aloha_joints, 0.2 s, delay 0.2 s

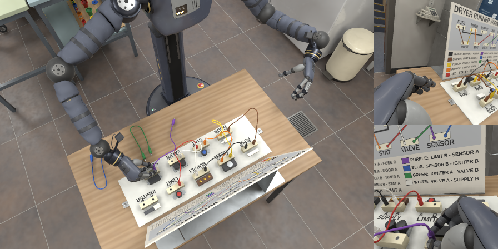R joints 51 73 -89 74 5 29 123, 536 -414 49, 15 73 -67, 99 -14 7, 1, tips 12 35 125, 16 57 125, 6 44 63, -10 43 56, -22 42 51. L joints 17 31 3 88 88 -74 0, 539 236 140, -16 -79 -59, -96 25 -9, 96, tips 15 12 123, 21 -106 124, 4 -106 125, -13 -107 122, -28 -104 102. Torso joints 764. Camera 941 -442 1131, -42 20 -89, 51 86 -4
[0.295, 0.549, 0.044, 1.541, 1.532, -1.293, -0.006, 1.00, 0.015, 0.012, 0.123, 0.021, -0.106, 0.124, 0.004, -0.106, 0.125, -0.013, -0.107, 0.122, -0.028, -0.104, 0.102, 0.887, 1.278, -1.548, 1.294, 0.093, 0.505, 2.140, 0.01, 0.012, 0.035, 0.125, 0.016, 0.057, 0.125, 0.006, 0.044, 0.063, -0.010, 0.043, 0.056, -0.022, 0.042, 0.051, 0.764]

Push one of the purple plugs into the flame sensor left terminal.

[0.294, 0.548, 0.044, 1.540, 1.532, -1.293, -0.007, 1.00, 0.015, 0.012, 0.123, 0.021, -0.106, 0.124, 0.004, -0.106, 0.125, -0.013, -0.107, 0.122, -0.028, -0.104, 0.102, 0.888, 1.280, -1.547, 1.297, 0.093, 0.505, 2.139, 0.09, 0.013, 0.029, 0.124, 0.016, 0.063, 0.125, 0.006, 0.045, 0.064, -0.010, 0.043, 0.056, -0.021, 0.042, 0.051, 0.764]
